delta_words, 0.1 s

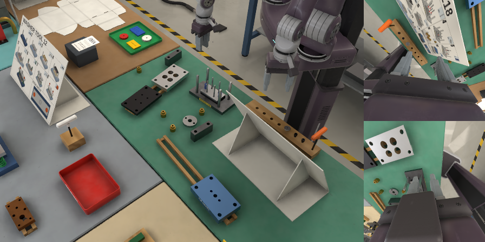R 91 941 1302, 0 100 -1, 71 1 70, 30. L 317 808 895, 1 100 0, -100 1 7, 61. Base. Camera 1974, 0 74 67, 100 0 0

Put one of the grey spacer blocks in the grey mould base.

R left 9 down 3 away 56 tipaway 1 L left 56 up 2 away 11 cw 11 close 3 B500500500
